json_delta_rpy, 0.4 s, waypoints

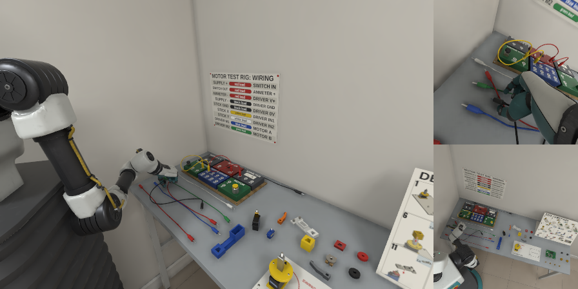R 413 -334 18, 20 12 -97, 51 -86 0, 18, tips 15 24 124, 15 70 126, 6 43 74, -10 40 66, -22 39 60. Base. Camera -459 -511 580, 91 -7 -41, -11 -99 -7

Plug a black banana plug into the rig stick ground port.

{"arm": {"position": {"x": -9.1, "y": -8.2, "z": 26.9}, "rotation": {"roll": -1.6, "pitch": 1.2, "yaw": -1.6}, "grip": 0.18, "thumb": {"thumb_x": 0.2, "thumb_y": 0.1, "thumb_z": 0.0}, "index": {"index_x": -0.2, "index_y": -0.4, "index_z": 0.0}, "middle": {"middle_x": -0.1, "middle_y": 0.0, "middle_z": 0.1}, "little": {"little_x": 0.2, "little_y": 0.0, "little_z": 0.1}}, "base": {"forward": 0.1, "left": 0.0, "turn_left": 0.0}}
